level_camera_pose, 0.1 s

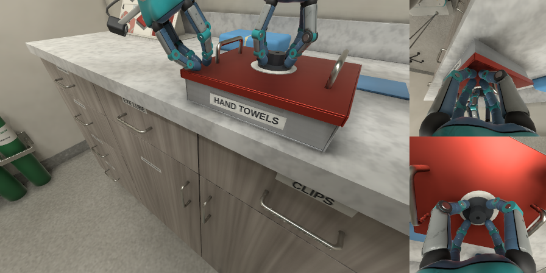R 127 84 331, 0 100 0, -45 0 89, 44, tips 0 -28 123, 28 0 123, 0 29 123, -28 0 123. L -8 88 320, 50 86 3, -60 32 73, 11, tips 0 12 123, 12 0 123, 0 -12 124, -13 0 123. Base. Head 0 39. Camera 166, 0 63 78, 100 0 0
R532521333500600500455500589044t500500500i500500500m500500500r500500500 L498522330550586503440532573011t500500500i500500500m500500500r500500500 B500500500 E500500

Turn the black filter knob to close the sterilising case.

Rt500499500i501500500m500501500r499500500 L498523330550587503440532573013t500502501i501500501
